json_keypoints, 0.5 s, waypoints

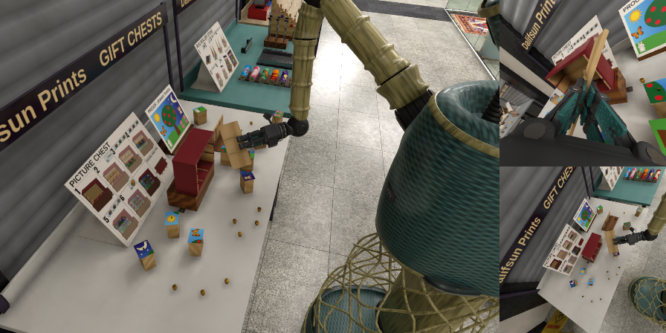R 614 -384 199, 94 28 -20, 0 -58 -82, 4. Base. Camera 621 647 987, -3 -75 -66, -100 0 5
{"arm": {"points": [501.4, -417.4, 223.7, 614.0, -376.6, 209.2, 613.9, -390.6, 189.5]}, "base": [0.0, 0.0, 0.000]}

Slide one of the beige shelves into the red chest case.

{"arm": {"points": [523.8, -287.8, 156.5, 643.7, -295.4, 163.8, 643.0, -298.8, 143.7]}, "base": [0.2, 0.0, 0.000]}
